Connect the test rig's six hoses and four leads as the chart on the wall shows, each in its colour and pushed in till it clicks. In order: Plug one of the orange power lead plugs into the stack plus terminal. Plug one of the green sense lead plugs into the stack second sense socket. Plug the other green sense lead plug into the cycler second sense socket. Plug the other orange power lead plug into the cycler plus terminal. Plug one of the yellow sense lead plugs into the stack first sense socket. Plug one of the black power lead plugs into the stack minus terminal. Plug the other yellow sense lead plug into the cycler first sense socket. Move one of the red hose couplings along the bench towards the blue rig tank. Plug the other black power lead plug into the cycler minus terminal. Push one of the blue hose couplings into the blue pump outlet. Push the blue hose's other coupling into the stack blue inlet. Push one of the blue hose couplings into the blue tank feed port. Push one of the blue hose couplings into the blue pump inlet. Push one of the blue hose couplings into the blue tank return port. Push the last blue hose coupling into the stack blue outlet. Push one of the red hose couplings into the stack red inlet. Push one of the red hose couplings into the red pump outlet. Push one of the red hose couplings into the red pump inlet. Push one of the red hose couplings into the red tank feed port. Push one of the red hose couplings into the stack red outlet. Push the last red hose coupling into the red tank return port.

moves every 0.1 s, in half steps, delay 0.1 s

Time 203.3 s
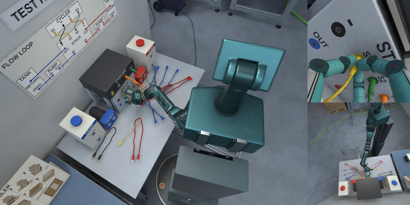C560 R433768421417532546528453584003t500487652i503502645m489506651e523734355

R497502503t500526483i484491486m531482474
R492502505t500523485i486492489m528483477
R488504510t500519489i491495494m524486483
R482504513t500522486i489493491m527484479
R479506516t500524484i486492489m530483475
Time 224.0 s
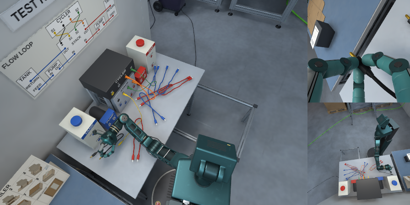C560 R406772319456559432532581549009t500491648i513507651m488507651e484779328

R501410515500514500500i475488483m525488483
R499410515500514500500i475488483m525488483
R500410517500514500500i475488483m525488483
R502410518499514502500i475488483m525488483
R502410518499516502500i475488483m525488483
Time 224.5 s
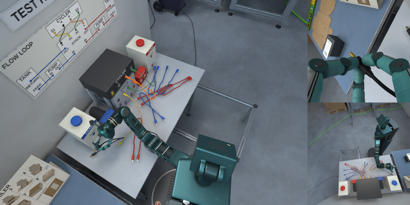C560 R406748323448559438539580545009t500491648i513507651m488507651e481771333

R503412520500516500500i475488483m525488483
R505412521500516500500i475488483m526488483
R506412524500516500500i474489483m526488483
R508412524500516500500i474489483m526489483
R512412526500518500500i474489483m526489483
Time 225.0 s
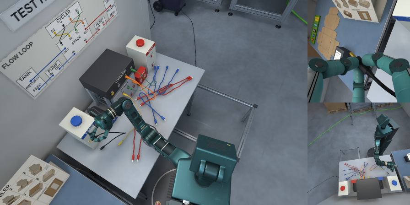C560 R407725329440559446545581539009t500491648i513507651m488507651e479759339

R516416527501518503500i474489483m526489483
R525418531503518503500i474489483m526489483
R535426532507518505500i474489483m526489483
R551436534511518506500i474489483m526489483
R563450536515518506500i474489483m526489483
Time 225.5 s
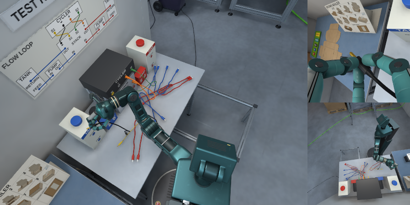C560 R413704337431559459548581534009t500491648i513507651m488507651e479745346

R574466536517516506500i474489483m526489483
R581478534518512509500t500507496i474490483m526489482
R586490534520512510500i474490483m527490482
R584498533520512510500i473490482m527490482
R583508535518512509500i473490482m527490482
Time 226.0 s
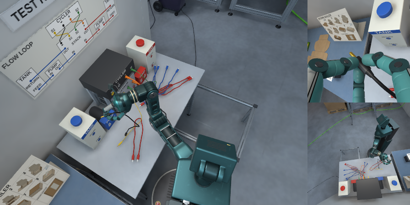C560 R433697347422558479547578540009t500491648i513507651m488507651e491742356

R579518536517512506500i473490482m527490482
R563538536513512505500i473490482m527490482
R543558539506514502500i473490482m527490482
R523572543496514499500i473490482m527490482
R507576545489516494500i473490482m527490481
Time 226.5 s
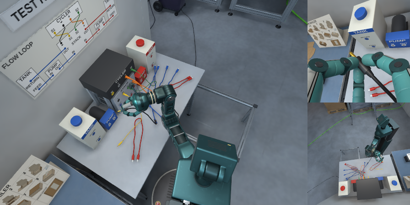C560 R449706358417555495548577542009t500491648i513507651m488507651e507752362

R498574551486516493500i473490482m527490481
R495574554481518493500t500506497i473490482m527490482
R492572555479518494500i473490482m527490482
R491572554478518496500i473490482m527490482
R489570553477518498500i473490482m527490482
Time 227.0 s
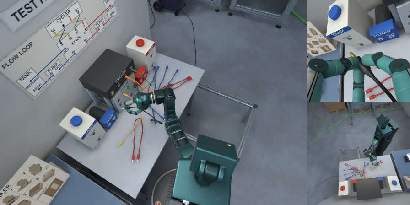C560 R448726371419559498557579522009t500491648i513507651m488507651e512767357

R489568552477518500500i472490482m527490482
R493556542483516500500i472490482m528490482
R495540530487512500500i472490482m528490482
R498520516i472490482m527490482
R500506506497502501500i472490481m528490481
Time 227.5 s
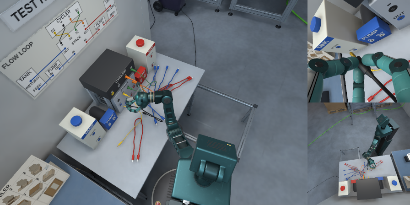C560 R446740382420559499559581501009t500491648i513507651m488507651e514777351

R500500500i472490481m528490481
Rt500505497i472490481m528490481
Ri472490481m528490481
Ri472490481m528490481
Ri472490481m528491481
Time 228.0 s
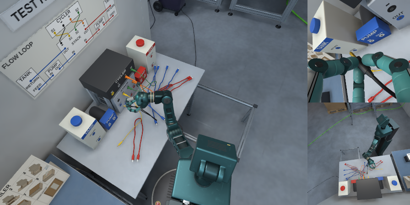C560 R446741383419559499559581500009t500491648i513507651m488507651e514778351

R497508507501506496500i472490481m528491481
R493524519501516492500i472491481m528491481
R486542531499528487500i472491481m528491481
R479560545497540484500t500505498i472491482m528491482
R476570553496548482500i472491482m528491482
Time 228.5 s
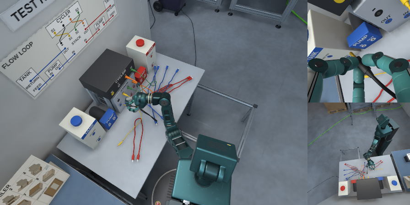C560 R444747388424564510564577491009t500491648i513507651m488507651e513779349

R475570555496548482500i472491482m528491482
R471566549495542485500i472491482m528491482
R465558542495530490500i472491481m528491481
R464546534498518493500i472491481m528491481
R467534526t500504498i472491482m528491482
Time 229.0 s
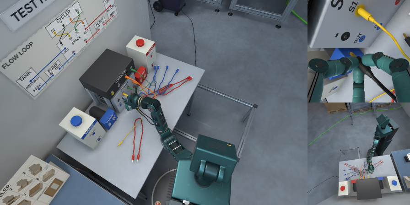C560 R437765401440574530566567465009t500491648i513507651m488507651e505784341

R475520516i472491482m528491482
R489508507i472491482m528491482
Ri472491482m528491482
Ri472491482m528491481
R500500500i472491482m528491481
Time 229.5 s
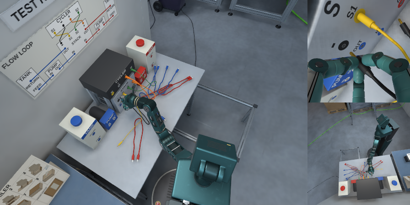C560 R433768404441574532565567464009t500491648i513507651m488507651e503784340

Ri472492482m528491481
Ri472492482m528492481
Ri472492481m528492481
Ri471492481m529492481
Rt500503498i472492481m528492481
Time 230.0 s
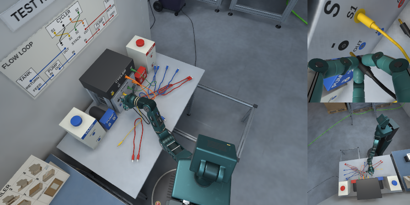C560 R433768404441574532565567465009t500491648i513507651m488507651e503784340

Ri472492482m528492482
Ri472492482m528492482
R495500502499500502500i472492483m528492482
R486500508t500503499i472492482m528492482
R481498510499500504500i472492482m528492482
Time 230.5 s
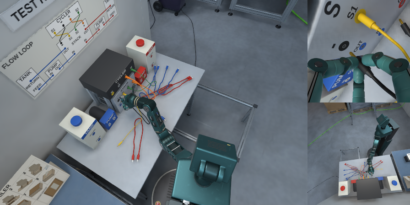C560 R432769404441574532565567464009t500491648i513507651m488507651e503784340

R484498509i472492482m528492482
R486500508i472492482m528492482
R489500507i472492482m528492482
R489500507i472493482m528492482
R489500507i472493482m528492482
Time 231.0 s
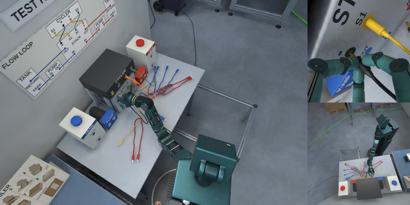C560 R428768407440574531564568464009t500491648i513507651m488507651e501782341

Ri472493482m528492482
Ri471492482m529492481
R497500501i471492482m529492481
Rt500502499i472493482m528493482
Ri472493482m528493482
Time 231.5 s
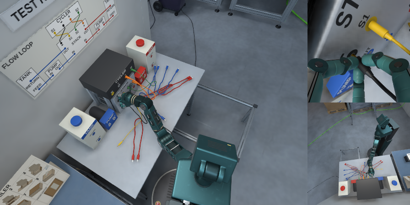C560 R427768407440574531564568464009t500491648i513507651m488507651e500781341

Ri471493482m529493482
Ri471493481m529493481
R499500502504500506500i471493482m529493481
R500500500512500515500i472493482m529493481
R502500501519502524500i472493483m529493482
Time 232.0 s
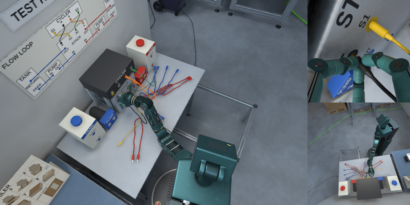C560 R427768407438571533562570465009t500491648i513507651m488507651e501781341

R502498501520502531500i472493483m529493482
R504496500520500533500i472493482m529493481
R504496501517500534500t500509495i477487485m523487484
R504496501515500533500
R504496501511500528500
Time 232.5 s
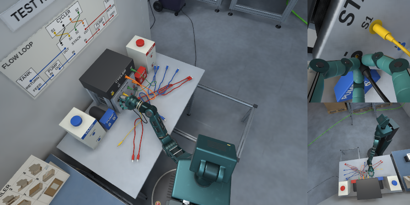C560 R427768407422547542541588478006t500495646i513507651m488507651e508792333

R500496504508500520500t500504497i477487484m524486483
R493496508i476487484
R488494510
R482496513m524487484
R477496515
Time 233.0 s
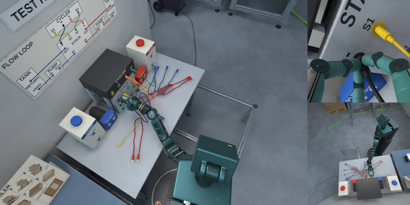C560 R427767408418536544531593481005t500496645i513507651m488507651e510795330

R475498516t500504498i477487485
R475500516
Rt500503499i479488485m523487484
Ri482489488m519489487
Ri482490487
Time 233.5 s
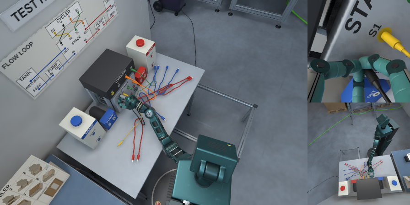C560 R424766410417535544530594482000t500497644i507504648m493504649e508793332

Rt500486509i506504504m494503504
Rt500490509i502501504m499501504
Rt500492507
Rt500496505i499499502m501499502
Rt500499504i497498501m503498501
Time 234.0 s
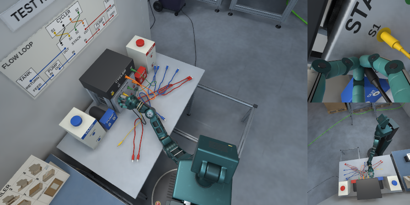C560 R425766409417535544530594482001t500493649i509505652m492504652e508793331

Rt500499503i496498500m504498500
R487508506499500497500t500501502i495497500m501500500
Rt500501500i494497497m506497497
Rt500502499i491495495m509495495
Rt500504498i489494494m512493494
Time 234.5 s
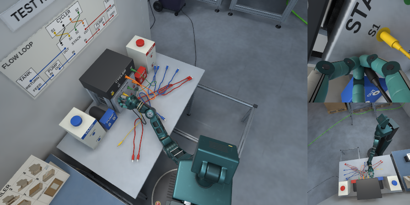C560 R425766409418535545530594482000t500494651i508504654m492505654e508793331

Ri489494494m512493494
R487508506t500503499i491495495m510494495
R492504504500500500500
R497500501m509495495
Rt500498500i497498497m504498497
R497500501t500489501i506503499m494503499
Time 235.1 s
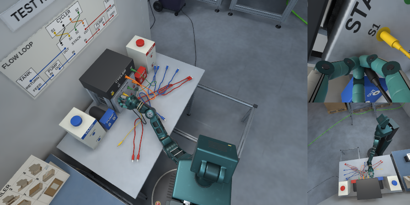C560 R425766409418535545530594481000t500494651i507504653m493504654e508794331

Rt500485501i511506499m489506499
Rt500485502i511506500m489506500
Rt500485503m490506500
Rt500486504m495503500
Rt500486505m498501500
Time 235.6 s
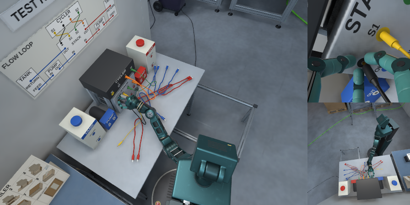C560 R425766409418535545530594481020t500486649i518510652m482510652e509794331

R498502499t500485505
R502510494499500497500t500485506
R506518489500500496500t500485506m501500500
R509524488498500493500t500487505
R509522488498500493500
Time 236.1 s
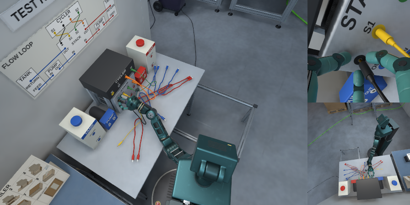C560 R427768408418536545531593481030t500475653i519511653m480511652e510795330

R503516493t500497501
Rt500504499
Rt500509498
Rt500509497
R503498499t500506498
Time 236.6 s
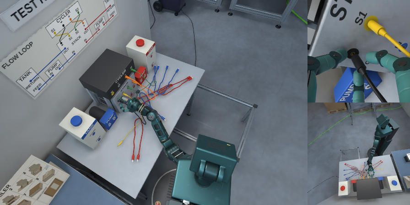C560 R428771407419539545534592481032t500472654i519511653m481511652e511796328

R504496500501500498500
R507496498
R504496500
hold
Rt500501500i499500500
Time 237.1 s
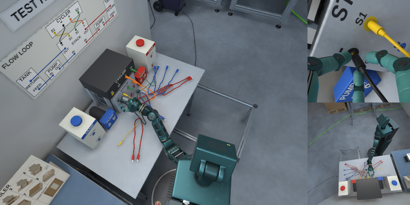C560 R429770406420539545535592481028t500478653i519511653m481511652e511796328

Rt500505500i496497500m504498500
Rt500505500
Rt500505500i495497500m504498500
Rt500505500i495497500m504498500
Rt500505500i495497500m504498500
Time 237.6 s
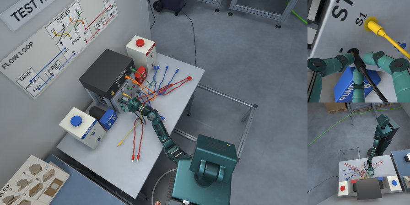C560 R429770406420539545534592481017t500483653i514508653m485509652e511796328

Rt500505500i495497500m504498500
Rt500502499i497498498m502499499
Rt500509495i487492492m512493493
Rt500517490i478487484m522488485
Rt500521487i474485480m526485481
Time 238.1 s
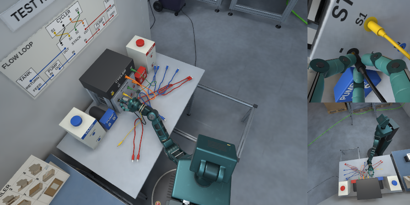C560 R429770407420539545534592481011t500487652i512507653m487507652e511796328

Rt500520488
Rt500519489
Ri475486482
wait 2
R497500501t500523485i469483475m531482475
R492498505t500524484i468482473m532482473
R486498510t500522486i471484477m529483477
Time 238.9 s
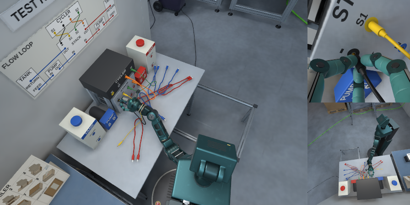C560 R428770407420539545534592481009t500489651i511506652m488507652e511796328

R481500512t500523486i469483475m531482476
R481500512t500524485i468482473m532482474
R478500513
R477500511
R478502507
